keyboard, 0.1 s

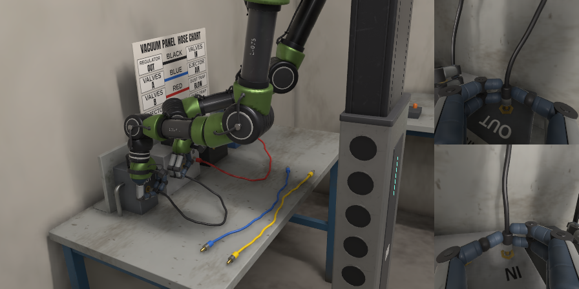R -156 602 1247, -14 98 -17, -40 -21 -89, 9, tips 0 -13 128, 12 13 130, -12 14 131. L -222 601 1146, 23 90 37, -52 44 -74, 11, tips 0 14 128, 12 -14 130, -12 -14 130. Base. Camera 1469, -2 37 93, 100 6 0

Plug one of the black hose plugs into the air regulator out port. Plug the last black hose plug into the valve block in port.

R> x9 L> x11
